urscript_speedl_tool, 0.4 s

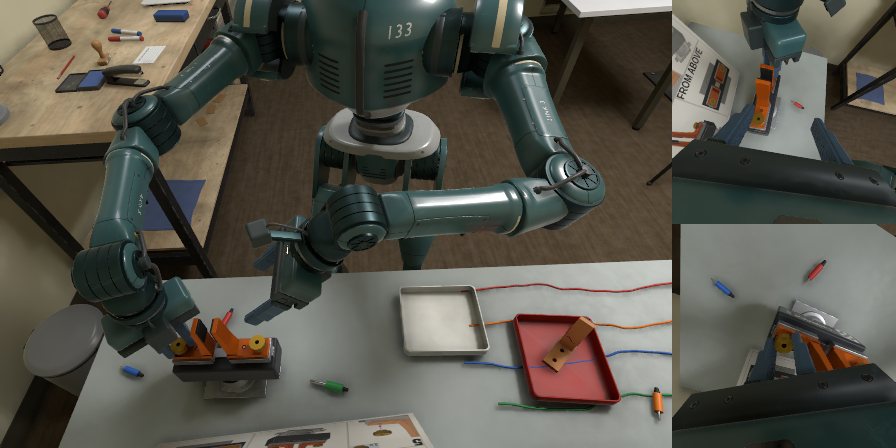R -288 567 251, 0 100 0, 81 0 59, 23. L -145 482 293, -70 71 0, 0 0 100, 80. Base. Camera 1502, -5 76 65, 100 7 0

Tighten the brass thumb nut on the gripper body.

speedl(in_tool([0.000, 0.000, 0.000, -0.01, 0.00, 0.00]), a=5) # right
rq_move(179) # right
speedl(in_tool([0.000, 0.000, 0.000, 0.00, 0.00, 0.00]), a=5) # left
rq_move(70) # left
set_base([0.000, 0.000, 0.000])
